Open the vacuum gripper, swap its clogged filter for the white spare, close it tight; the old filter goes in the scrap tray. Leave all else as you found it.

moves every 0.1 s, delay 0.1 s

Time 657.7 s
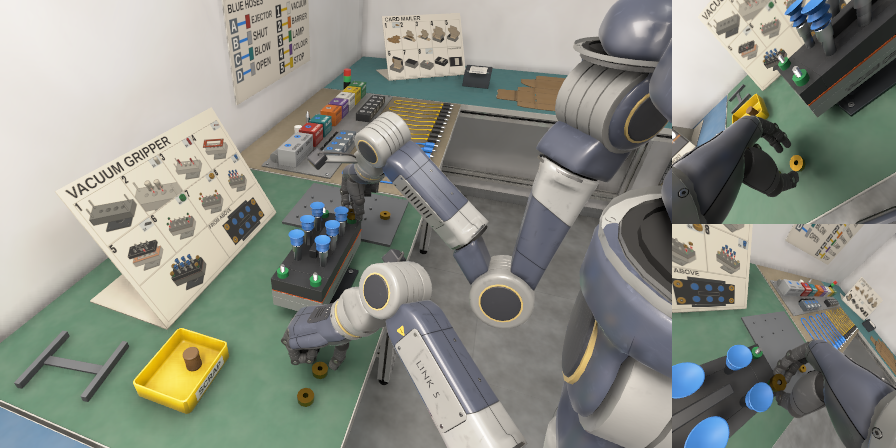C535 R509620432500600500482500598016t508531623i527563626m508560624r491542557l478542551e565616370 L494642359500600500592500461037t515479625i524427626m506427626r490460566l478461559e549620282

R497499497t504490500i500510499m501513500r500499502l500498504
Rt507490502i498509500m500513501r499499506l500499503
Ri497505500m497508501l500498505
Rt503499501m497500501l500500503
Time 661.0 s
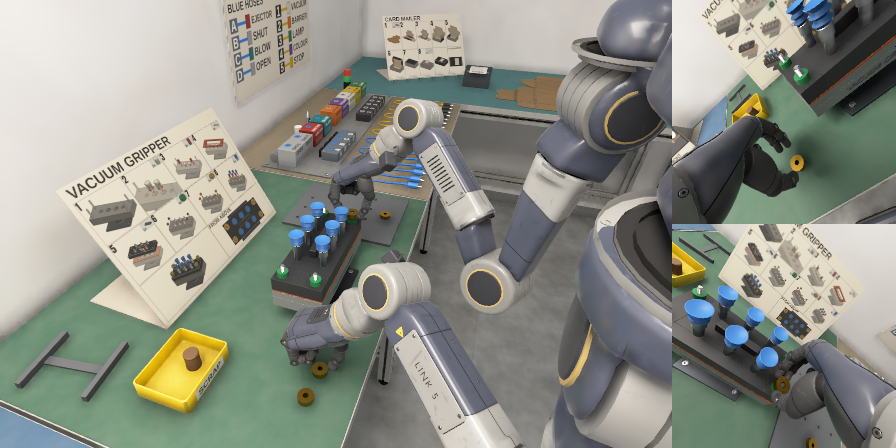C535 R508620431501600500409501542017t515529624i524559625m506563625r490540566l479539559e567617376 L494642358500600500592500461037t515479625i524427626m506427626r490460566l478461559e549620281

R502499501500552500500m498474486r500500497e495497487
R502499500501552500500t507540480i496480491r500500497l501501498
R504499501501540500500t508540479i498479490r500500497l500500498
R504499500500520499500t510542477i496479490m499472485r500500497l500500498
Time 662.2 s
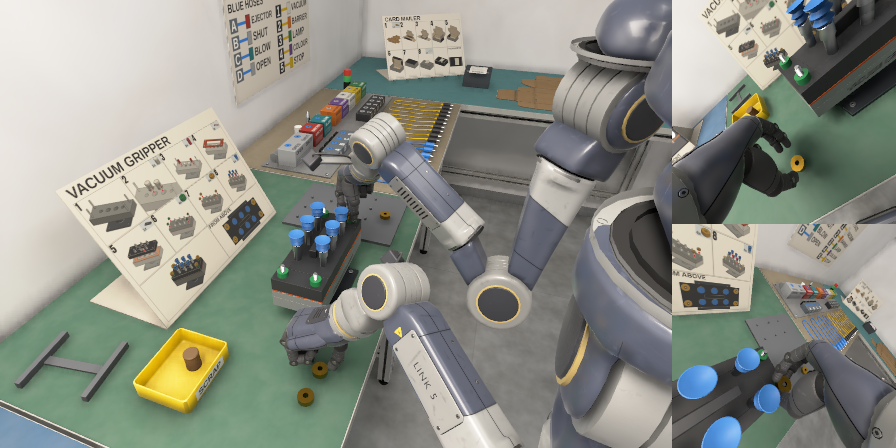C535 R507620431500600501481499598014t512530623i527551623m507567627r490540559l478540553e565616369 L493642358500600500592500461037t515479625i524427626m506427626r490460566l478461559e549620281

Rt501493500i502511501m500505499r500500502l501500502
Rt502492501i499519503m499508499r500500503
Rt502494501i496521503m499504499r500500504l500500502
Rt502497501i497511502m499500500r500501503l500500502
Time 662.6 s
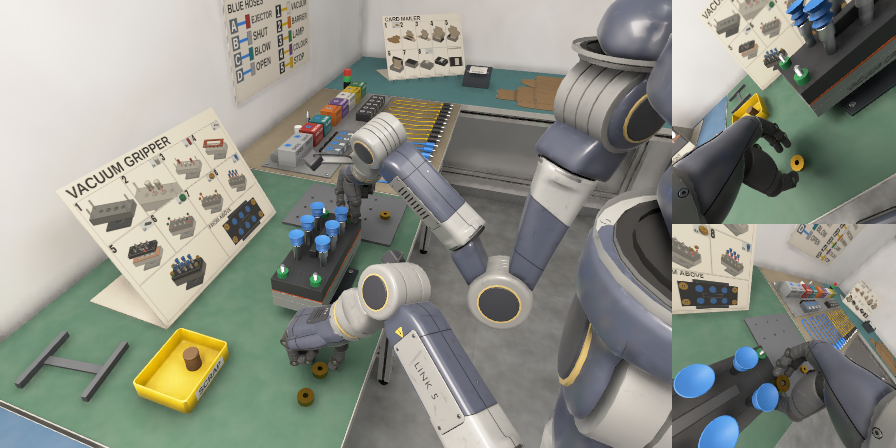C535 R508620431501600501481499598030t513524623i529564624m507573626r490540561l479539555e565616369 L493642358500600500592500461037t515479625i524427626m506427626r490460566l478461559e549620281

Ri497502501m500498500r500501503
Rt501500500r500500502l500500502
Ri499498500m500499500r500500502l500500502
hold
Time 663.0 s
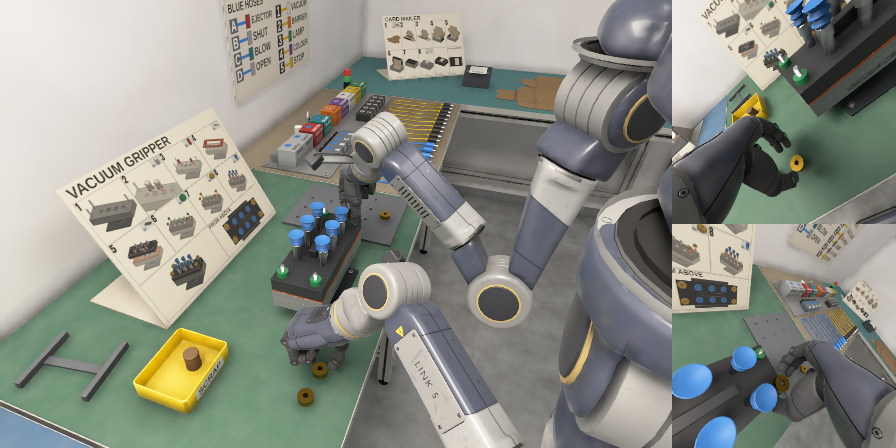C535 R508620431501600500481500598038t514521624i524573626m506573625r490540565l479539558e564615369 L493642359500600500592500461037t515479625i524427626m506427626r490460566l478461559e549620281

Rl500500502
hold
R501499500500489501500
R501499500500471500500
R501499500500459500500
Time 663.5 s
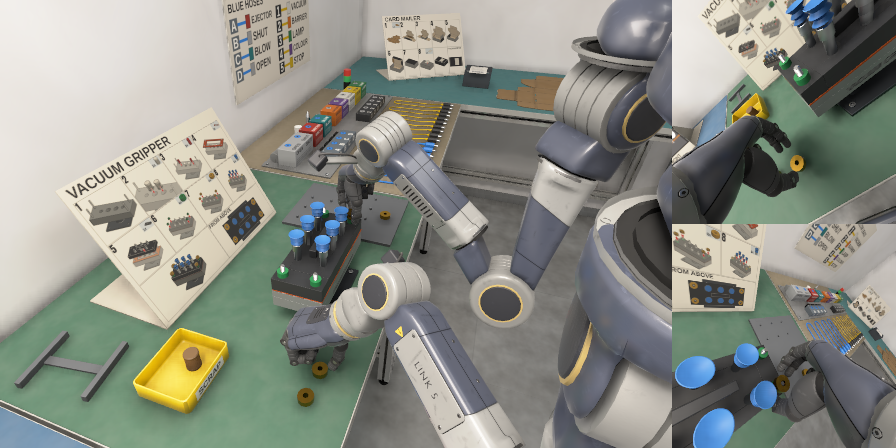C535 R508620431501600500468500595037t515521624i524573626m506573625r490540566l478539560e566616370 L493642358500600500592500461037t515479625i524427626m506427626r490460566l478461559e549620281

R501499500500455501500
R501499500500455501500
R501499499500455500500
R501498499500454500500e475494511
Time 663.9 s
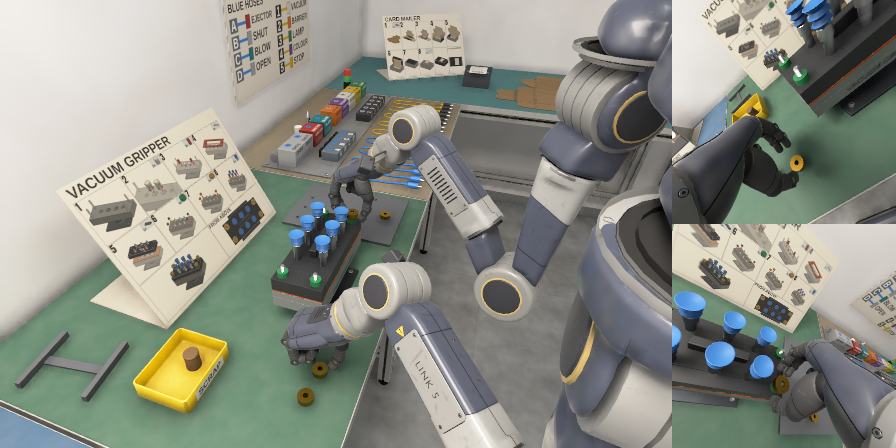C535 R508620431501600500416501554037t515521624i524573626m506573625r490540566l478539560e570618374 L494642359500600500592500461037t515479625i524427626m506427626r490460566l478461559e549620281

R501499500500454501500
R501499500500465501500
R501498500500484501500
R501499499500496500500
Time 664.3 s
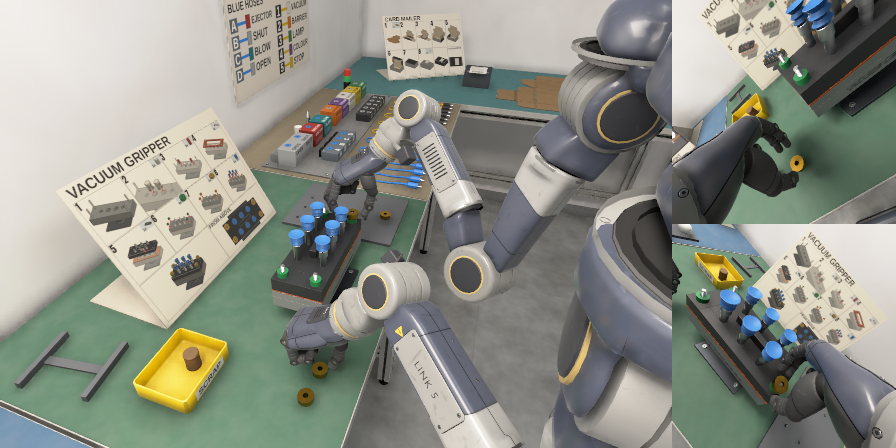C535 R508620431500600501400500499037t515521624i524573626m506573625r490540566l478539560e560615380 L493642359500600500592500461037t515479625i524427626m506427626r490460566l478461559e549620281

R501499499
hold
Rt500504500i500494500m500495500
hold
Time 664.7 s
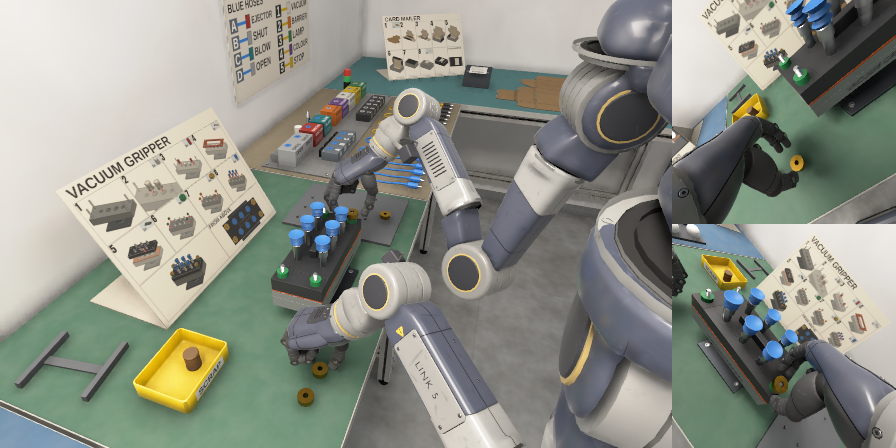C535 R508620431500600501400500498036t515521624i524572626m506572625r490540566l478539560e559614381 L494642359500600500592500461037t515479625i524427626m506427626r490460566l478461559e549620281

Rt500504500i500494500m500495500
Rt500504500i500494500m500495500
Ri500494500m500495500
Rt500504500i500494500m500495500
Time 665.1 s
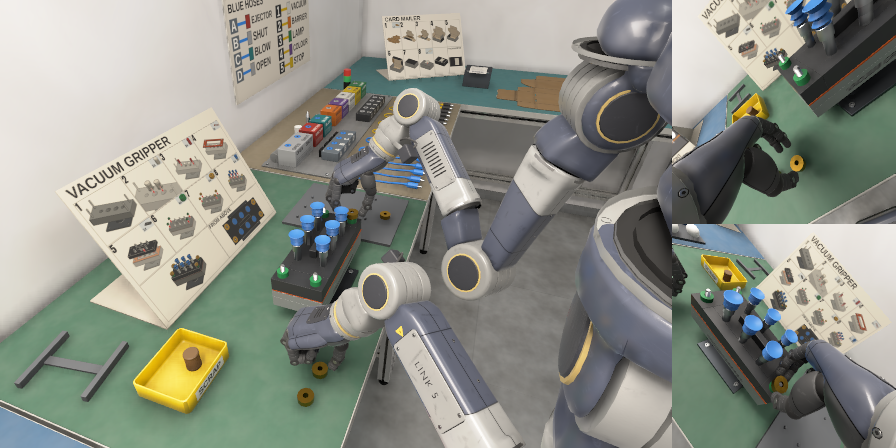C535 R508620431500600500400500498023t515526624i524564626m506565626r490540566l478539560e559614381 L494642359500600500592500461037t515479625i524427626m506427626r490460566l478461559e549620281

Rt500499500i499499500m500494500
Rt501506499i499495499m500497499
Rt502519494i498489496m500492496r500500498l501500498
Rt503525492i498487495m500490494r500500497
R501500499500508500500l501500497
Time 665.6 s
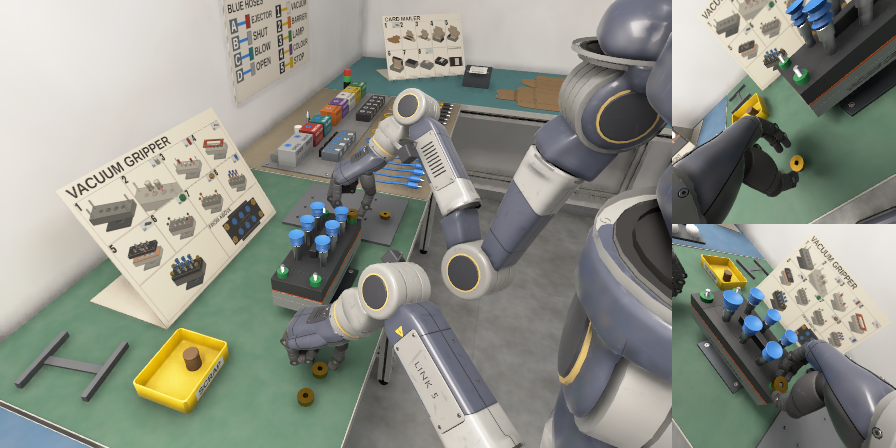C535 R508620431500600500400500498018t515528624i524561626m506562625r490540565l479539559e559614381 L493642359500600500592500461037t515479625i524427626m506427626r490460566l478461559e549620281

R501500499500523500500t503524492i497486495m499488495r500500497
R501499499500534500500t504525491r500500497l500500498
R501499500500536500500t507528490i497485495m499486494r500500497l500500498
R501500500500536500500t510531488i497484494m499484493r500500497l500500498
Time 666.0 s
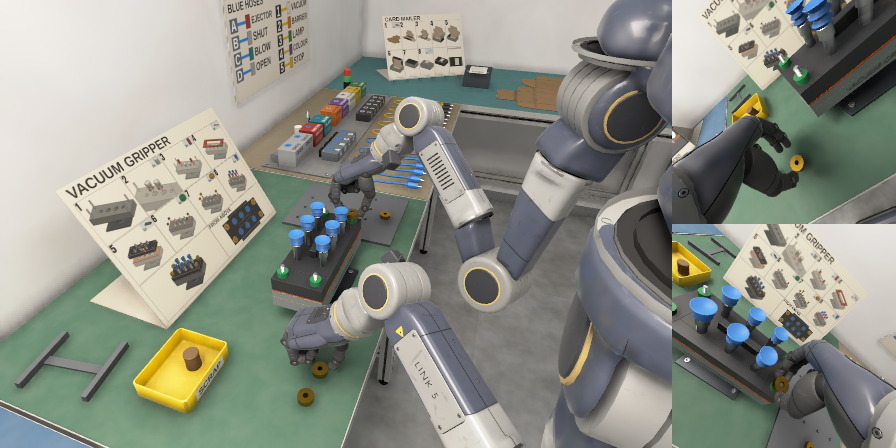C535 R508620431500600500406500535017t509529623i524560625m506562625r490540561l479539556e565616377 L494642358500600500592500461037t515479625i524427626m506427626r490460566l478461559e549620281

R501500500501537500500t513533487m499483492l500501498e510502489
R502499500501537500500t516533487r500501497l500501498
R502499500500537500500t518533487m499482491l500501498
R502499501500538500500t519532487l500501498
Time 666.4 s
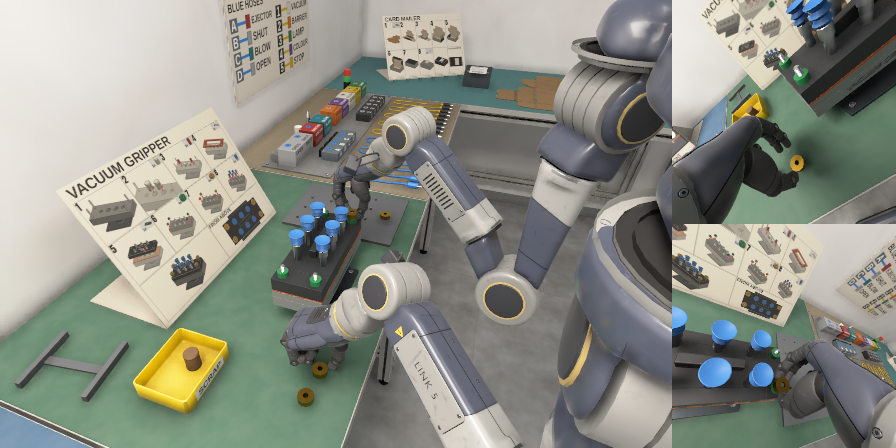C535 R507620431500600500438500578016t506530623i524557625m506564626r491541558l479540553e570618372 L493642358500600500592500461037t515479625i524427626m506427626r490460566l478461559e549620281

R504500502500538499500m499479490r499501499
R504499501500529500500
R504499501500515500500
Rt516531487r500501499l500501499
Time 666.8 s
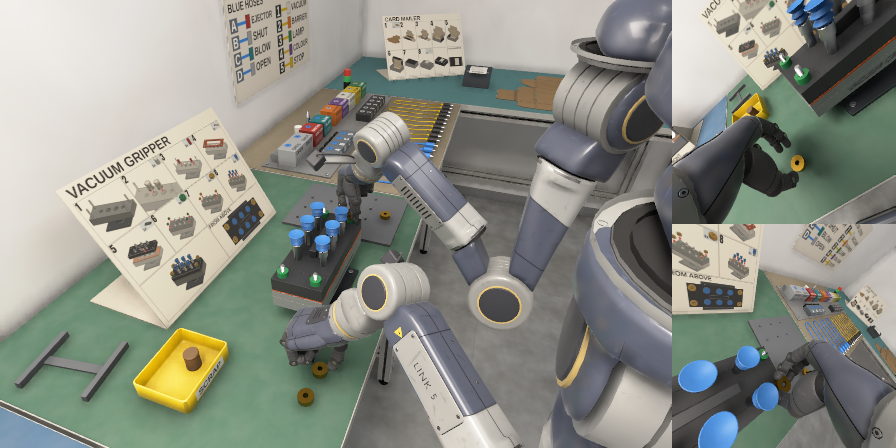C535 R507620431500600501478499598014t508531623i524556624m503564626r490542557l478541552e565616369 L493642358500600500592500461037t515479625i524427626m506427626r490460566l478461559e549620281

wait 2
Rt510516496i498494498m502489496
Rt500499500i500499500m500499500l500499501
Rt500498500i500501500m499501500r500500501
Rt501497500i500503500m499502500
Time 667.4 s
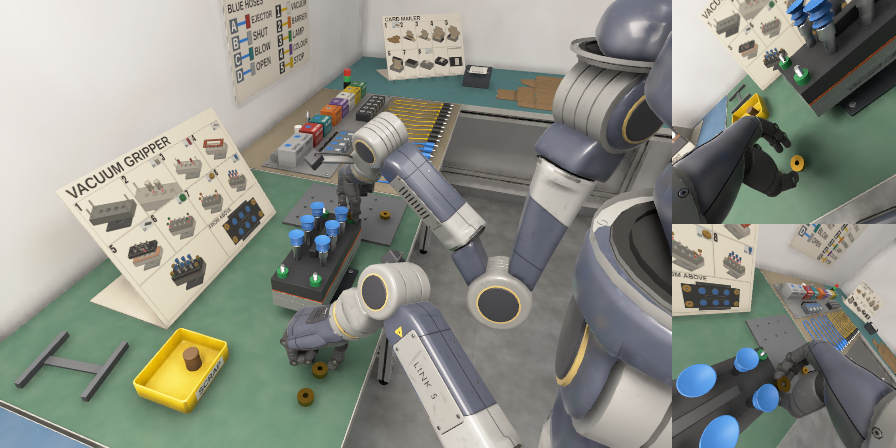C535 R507620431499600501480499598016t507530623i525557625m503566626r490542556l478542551e565616369 L493642358500600500592500461037t515479625i524427626m506427626r490460566l478461559e549620281

Rt501497500i500504500m499503500
Rt502493500i501511500m501507499r500499502l501500501
Rt504493501i499514500m502506499r500498503l500500503
Rt505495501i498514499m503503499r500498507l501498505
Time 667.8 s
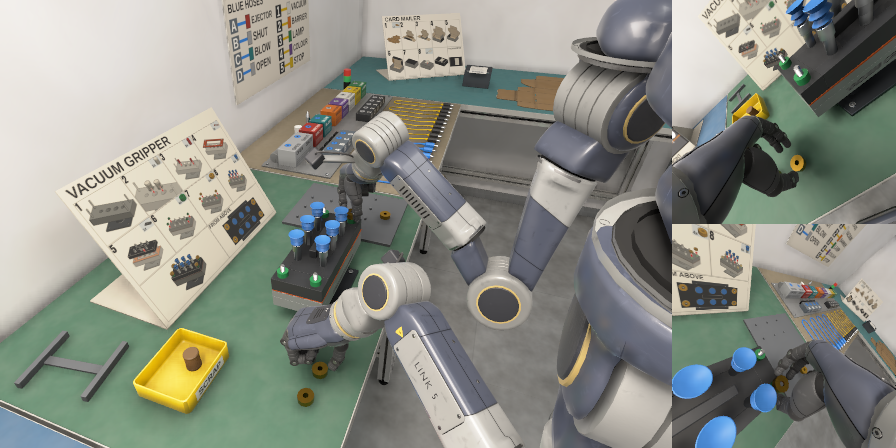C535 R508620431500600501481499598029t509524623i526566625m502571626r490542558l478541552e564616369 L494642358500600500592500461037t515479625i524427626m506427626r490460566l478461559e549620281

Rt504498501i498505500m503501500l500499503
Ri499499500m502500500r500500504
Rt502500500r500500502l500500502
Rr500500502
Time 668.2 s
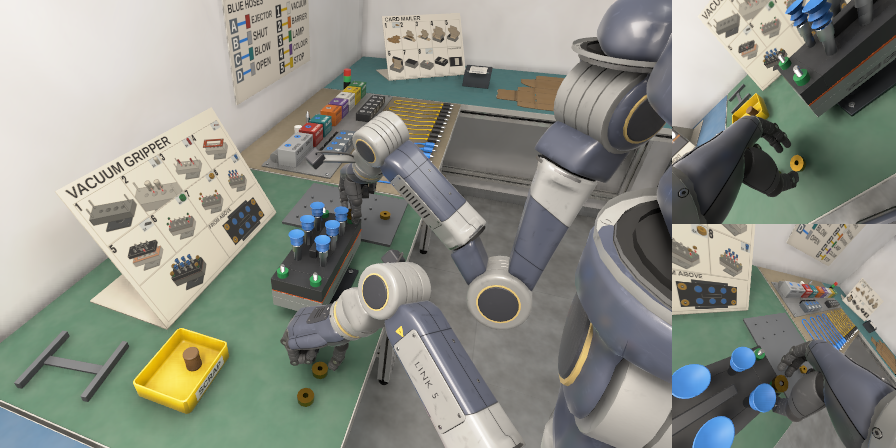C535 R508620431500600500481500598037t514521624i524573625m506573625r490540564l478540556e564616369 L493642359500600500592500461037t515479625i524427626m506427626r490460566l478461559e549620282

hold
Rl500500501
Rl501499502
R501500500500488500500
R501500500500467499500
R501499500500454500500
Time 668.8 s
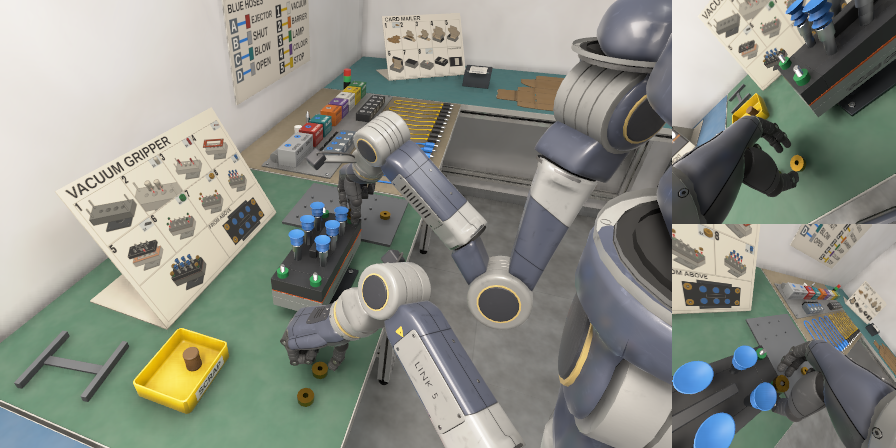C535 R508620431500600500474500596037t515521624i524572625m506573625r490540566l479539560e566616370 L493642358500600500592500461037t515479625i524427626m506427626r490460566l478461559e549620282

R501499500500450501500
R501499500500460501500
R501498500500481501500
hold
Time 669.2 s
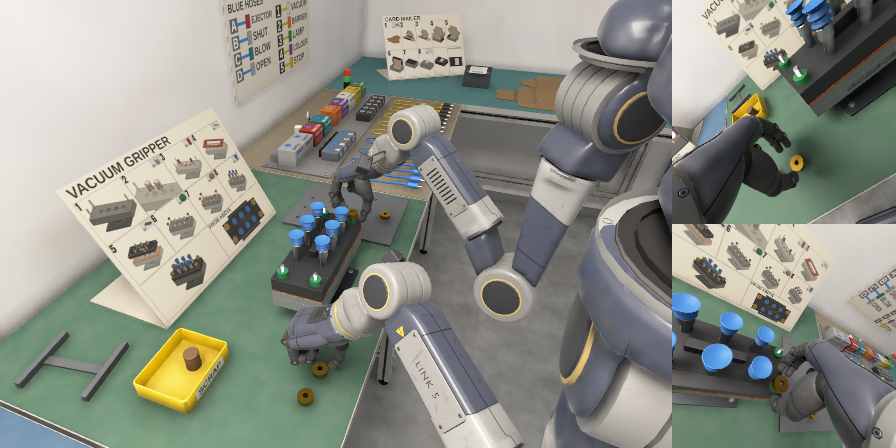C535 R508620432500600500419500559037t515521624i524572625m506573625r490540566l479539560e570618374 L494642359500600500592500461037t515479625i524427626m506427626r490460566l478461559e549620281

hold
hold
hold
Rt500504500i500497500m500496500
Rt500505500m500495500
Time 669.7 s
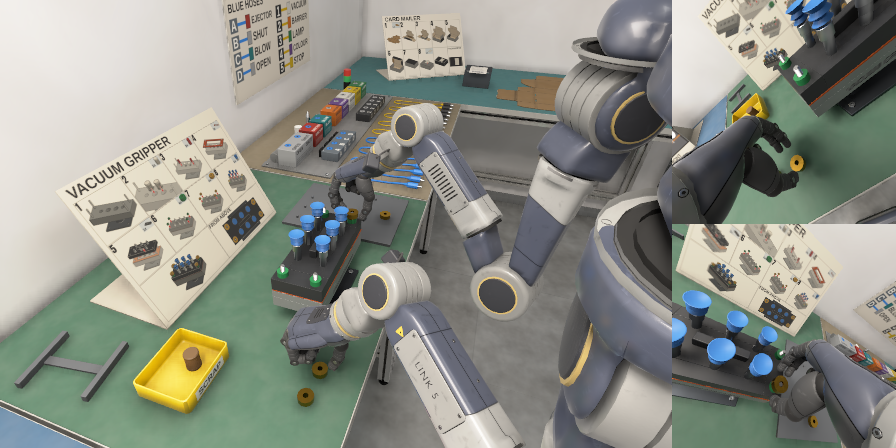C535 R508620431500600500417500556037t515521624i524572625m506573625r490540566l479539560e569618374 L494642359500600500592500461037t515479625i524427626m506427626r490460566l478461559e549620282

Ri500496500m500495500
Rt500504500i500497500m500495500
Rt500504500i500497500m500495500
Rt500501500i500497500m500495500
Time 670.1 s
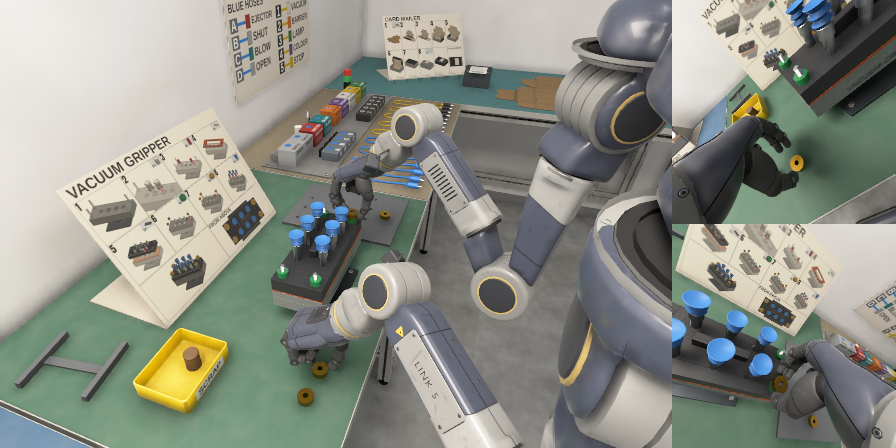C535 R508620431500600500417500556027t515526624i524568625m506567625r490540566l479539560e569618374 L493642359500600500592500461037t515479625i524427626m506427626r490460566l478461559e549620282

Rt500499500i500497501m500495500
Ri500497501m501500500
R501500499500502500500i500495500
R501500499500514500500i500493500
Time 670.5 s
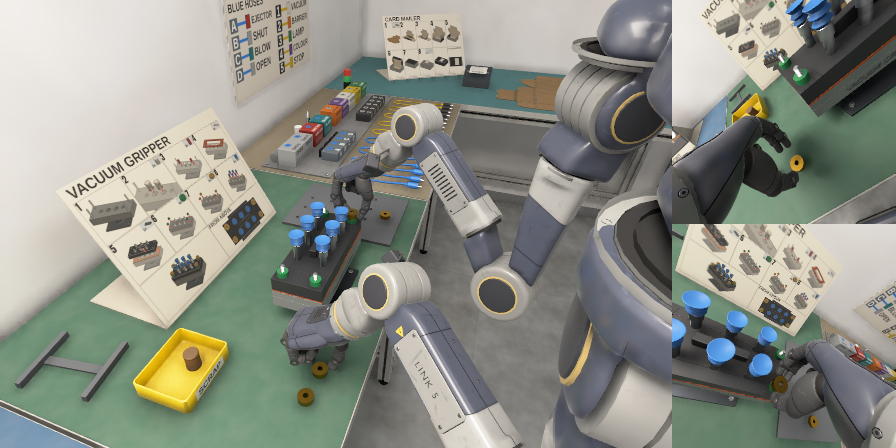C535 R508620432500600500417500556023t515526625i524564626m506563626r490540566l479539560e569618374 L493642359500600500592500461037t515479625i524427626m506427626r490460566l478461559e549620282

R501500499500527500500i500496500
R501500498500533500500t501515496i499493497m499492497r500500499l500500499
R501500499500534499500t503529490i497487494m499485494r500500497l500500497e490496489
R502500500500534499500t505539482i496481491m498478489
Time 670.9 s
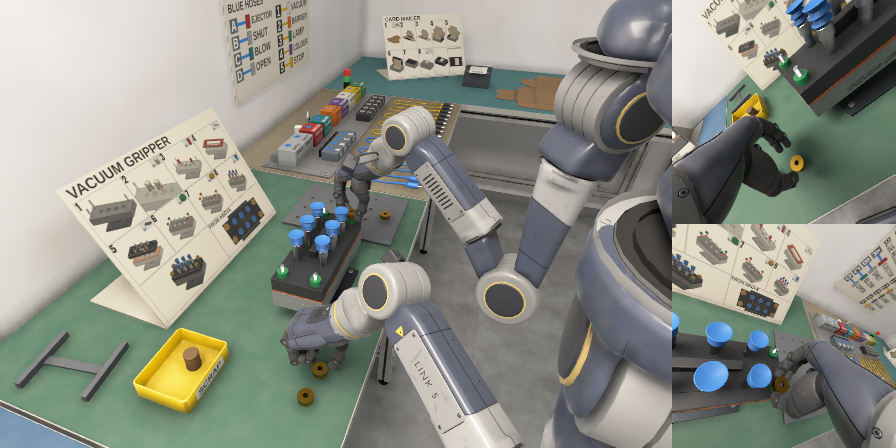C535 R508620431500600500441500581019t515528624i524560626m507564626r490540566l479539560e570618373 L493642359500600500592500461037t515479625i524427626m506427626r490460566l478461559e549620282

R502499500500532500500r500500497l501500497
R503499500501520500500t510537483r500500497l501501497
R504498501501508500500r500500497
Rt515535483m504478489r500500497l500500498
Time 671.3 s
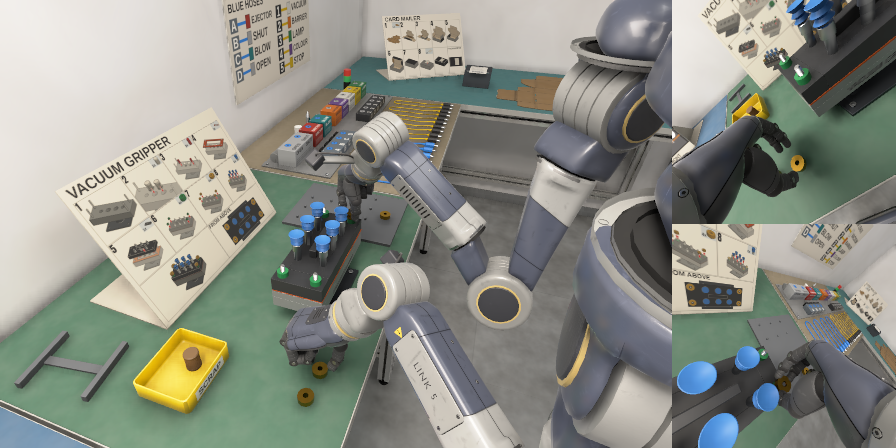C535 R507620431500600500479500598014t507532623i524558624m501564625r490540562l479539556e565616369 L493642358500600500592500461037t515479625i524427626m506427626r490460566l478461559e549620281

Rr500500497l500500498
Rt511528489i497487495m500483492
Rt503510497i498495498m494492497r500500501l500500501
Rt498500500i499500500m494499500
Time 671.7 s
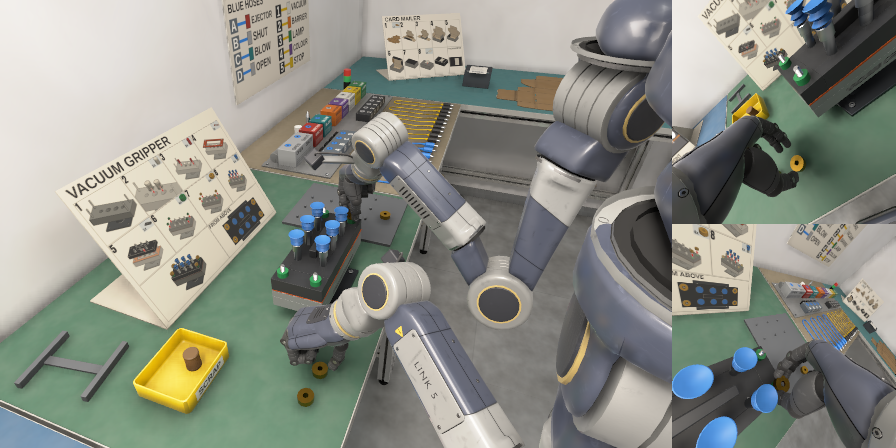C535 R508620431500600501481499598016t509531623i525558625m508565626r491540558l479540553e565616369 L493642359500600500592500461037t515479625i524427626m506427626r490460566l478461559e549620281

Rt499498500i499502500m497501500
Rt500497500i499503500m499502500
Rt500496499i499504499m499504499
R503500501t504492501i499511500m501508500r500500502l500500502
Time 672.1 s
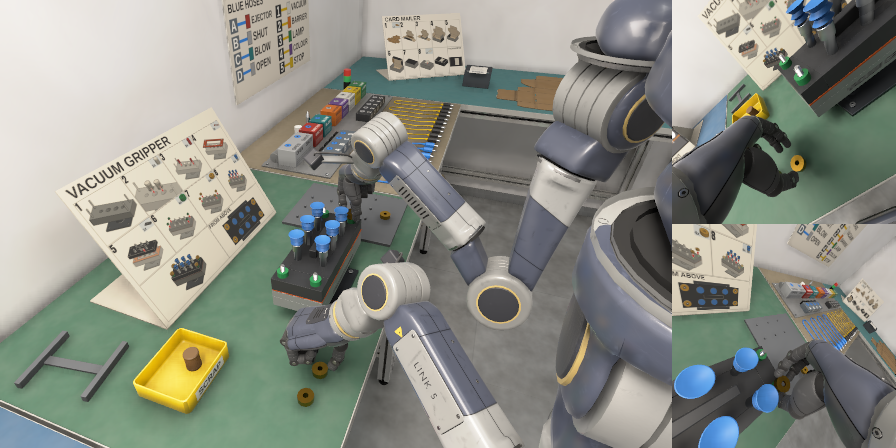C535 R507620431500600501481499598020t507529623i525561625m502566626r491540560l479540554e564615369 L493642358500600500592500461037t515479625i524427626m506427626r490460566l478461559e549620281

R501500500t506493501i499511500m503505500r500501504
Rt506496501
Ri500502500m503500499r499501503l500500502
hold
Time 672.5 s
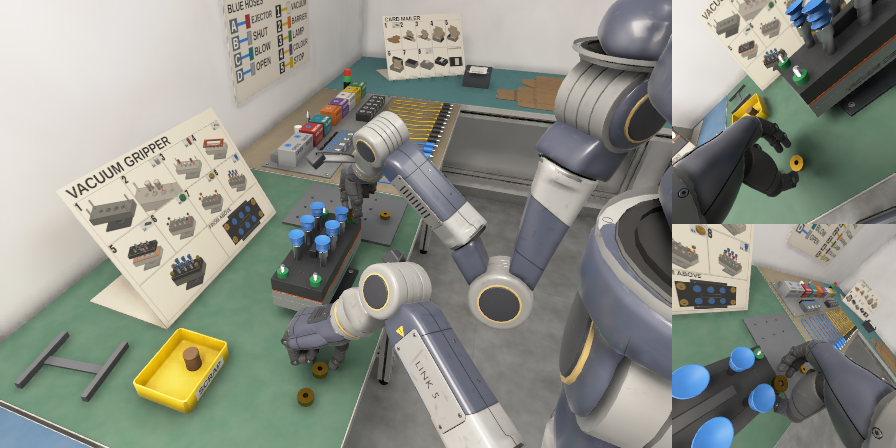C535 R508620432500600501481499598037t513521624i524573625m505573626r491540563l479540556e564615369 L494642359500600500592500461037t515479625i524427626m506427626r490460566l478461559e549620281

Rt501500501r500500502l500500502
hold
Rt501500500
Rl501500501
L500500498
R501496500 L498500492
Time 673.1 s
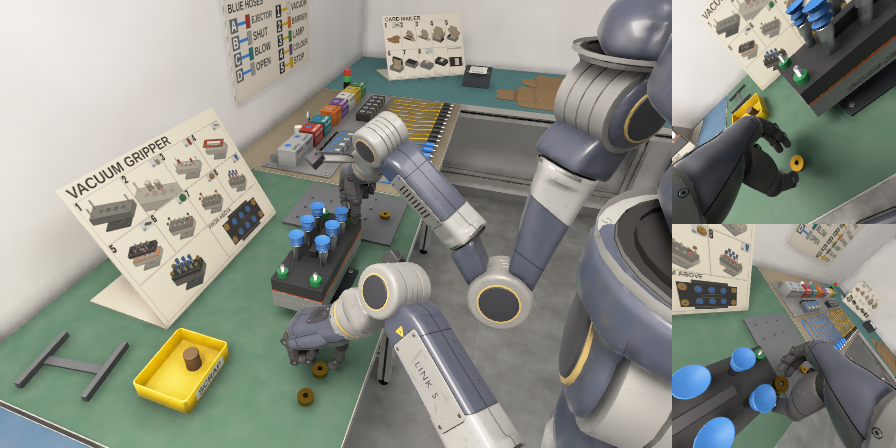C535 R508620432500600501481499598037t515521624i524573625m506572625r490541566l479539559e564615369 L494642359500600500592500461037t515479625i524427626m506427626r490460566l478461559e549620281

R501492500 L495499486
R501490500 L494500482
R501490500 L493500481
R502490500 L494500482
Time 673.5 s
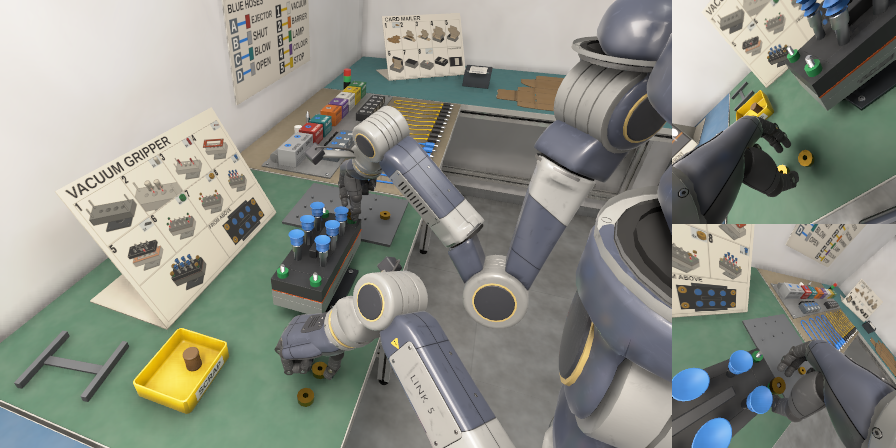C535 R508617432500600501481499598037t515521624i524573625m506572625r490541566l479539559e562615369 L491642353500600500592500461037t515479625i524427626m506427626r490460566l478461559e546619276

R502490501499499500500 L495499484
R505492508500493500500 L497499490
R509493515500487500500
R511494519500485500500
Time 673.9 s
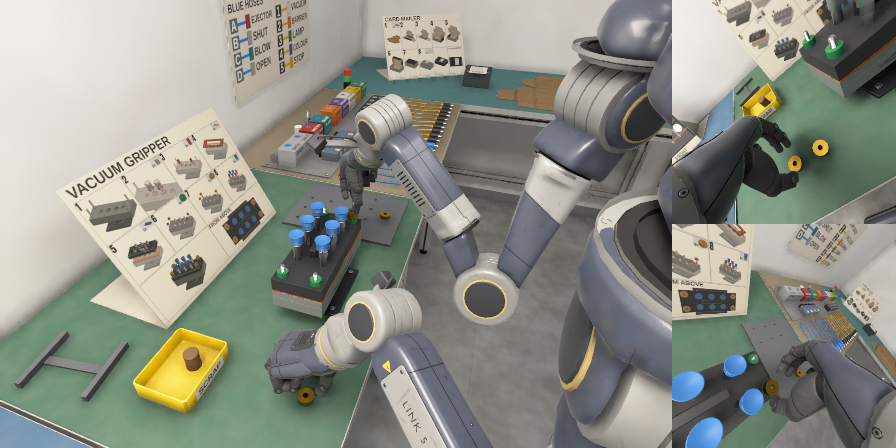C535 R509613433500600500477500597037t515521624i524573625m506572625r490541566l479539559e559614369 L489642347500600500592500461037t515479625i524427626m506427626r490460566l478461559e543618269

R511496520500484500500
R512501519500484500500
R513507519500484500500
R513510520500484500500
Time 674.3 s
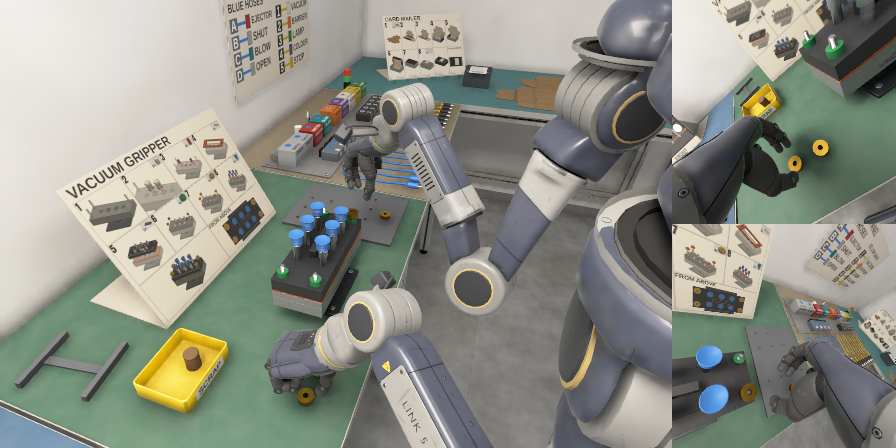C535 R514612442501600500454500589037t515521624i524573625m506572625r490541566l479539559e558614374 L489642347500600500592500461037t515479625i524427626m506427626r490460566l478461559e543618269

R513511520500485500500
R513510520500485501500
R513510520500484501500
R512510520501484500500
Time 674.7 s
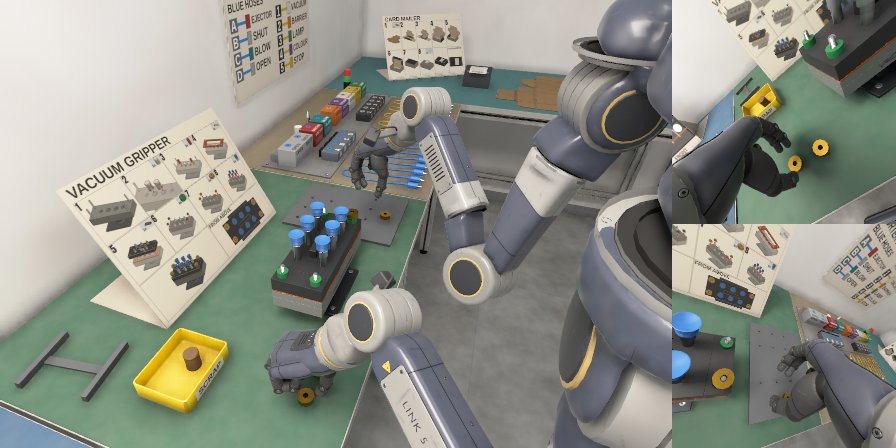C535 R519617451501600500434501575037t515521624i524573625m506572625r490541566l479539559e559614379 L489642347500600500592500461037t515479625i524427626m506427626r490460566l478461559e543618269

R512510520501485500500
R513510520500485500500e489495517
R513510520500484500500
R513510520500484500500
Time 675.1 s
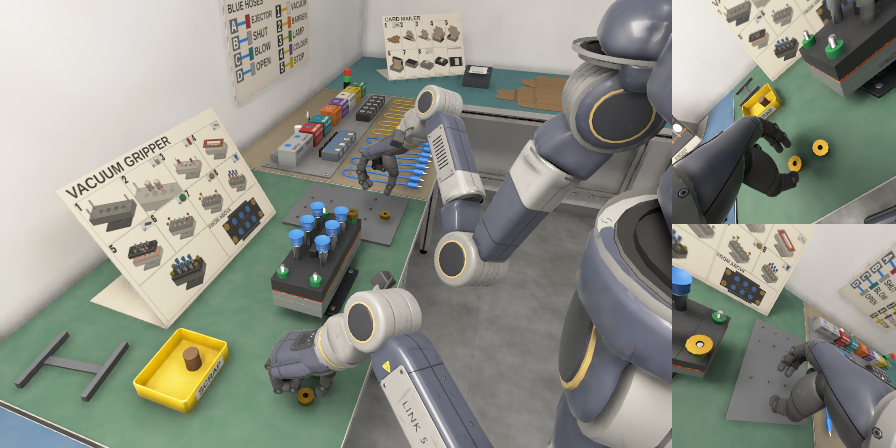C535 R524622460501600500418501557037t515521624i524573625m506572625r490541566l479539559e556613386 L489642347500600500592500461037t515479625i524427626m506427626r490460566l478461559e543618269

R513510519501485500500
R510513514501488501500
R507517509500492501500
R505518507500494500500
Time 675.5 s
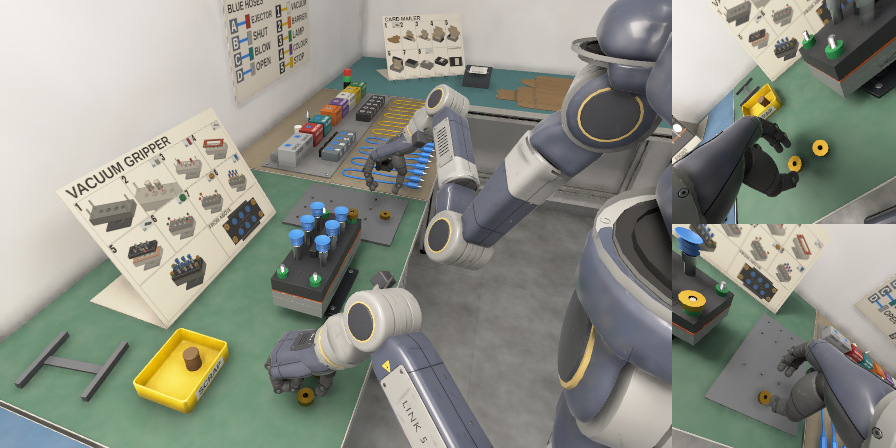C535 R529627469500600500407500537037t515521624i524573625m506572625r490541566l479539559e554610395 L489642347500600500592500461037t515479625i524427626m506427626r490460566l478461559e543618269

R505518506501494500500
R504517503501496500500
R502514500
R501513499
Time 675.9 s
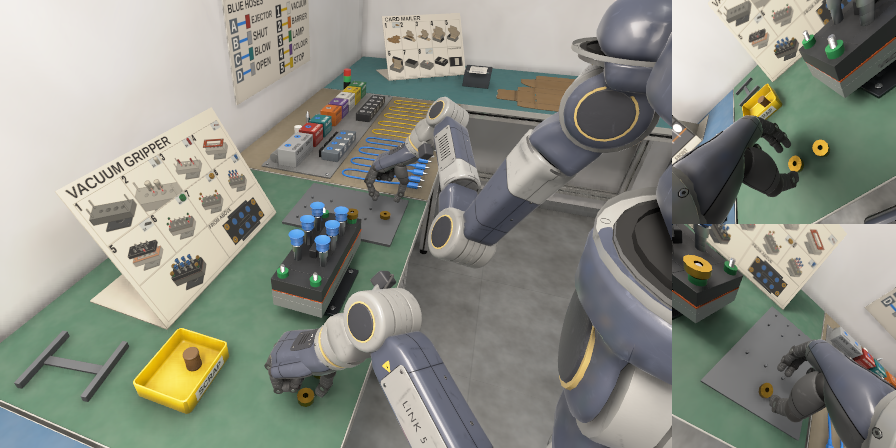C535 R531636471500600500404500529037t515521624i524573625m506572625r490541566l479539559e556611397 L489642347500600500592500461037t515479625i524427626m506427626r490460566l478461559e543618269

R500512498
R500507499
hold
hold
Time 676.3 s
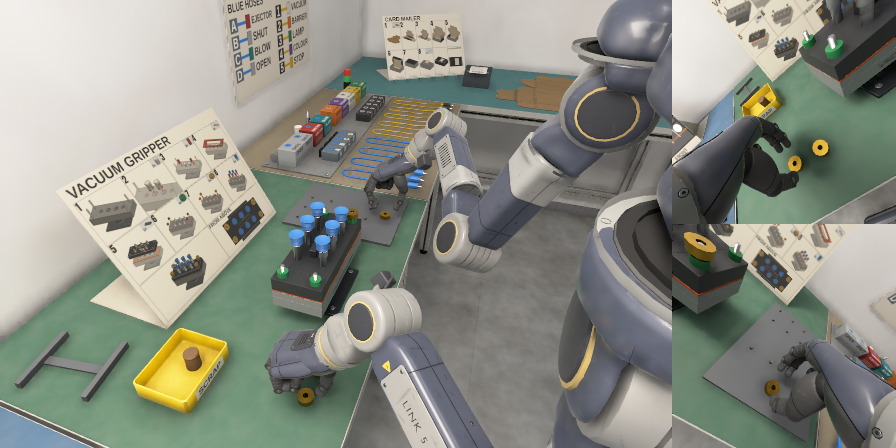C535 R531641471500600500404500529037t515521624i524573625m506572625r490541566l479539559e558612395 L489642347500600500592500461037t515479625i524427626m506427626r490460566l478461559e543618269

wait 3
R500498499
hold
hold
R501499499
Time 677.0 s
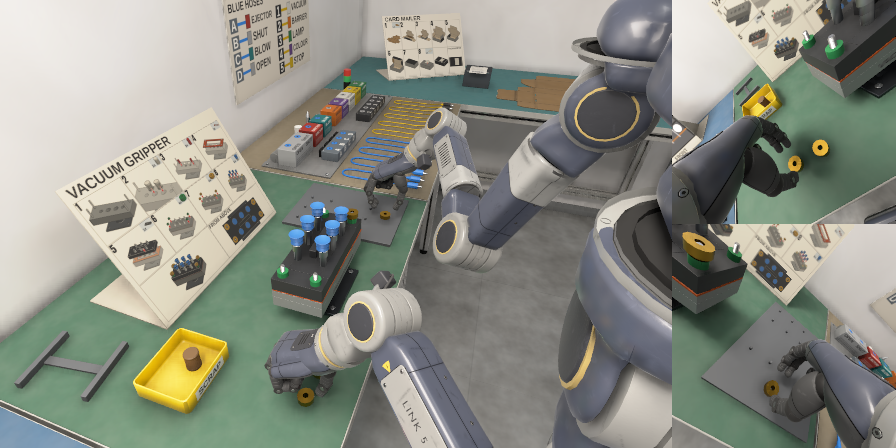C535 R531640471500600501404500529037t515521624i524573625m506572625r490541566l479539559e557612395 L489642347500600500592500461037t515479625i524427626m506427626r490460566l478461559e543618269

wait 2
L501504499
L501508498
L500510498
L500510498
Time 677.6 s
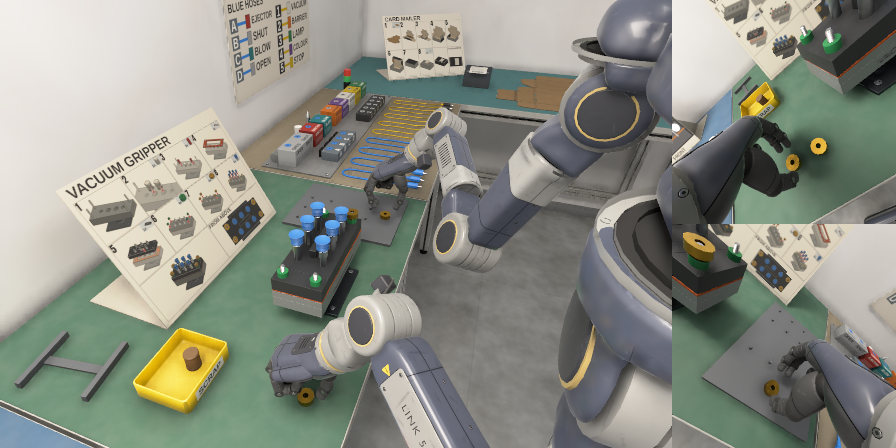C535 R531640471500600501404500529037t515521624i524573625m506572625r490541566l479539559e558612395 L489645347500600500592500461037t515479625i524427626m506427626r490460566l478461559e543618267

L501508499
L501506499
L500505499
L500505499
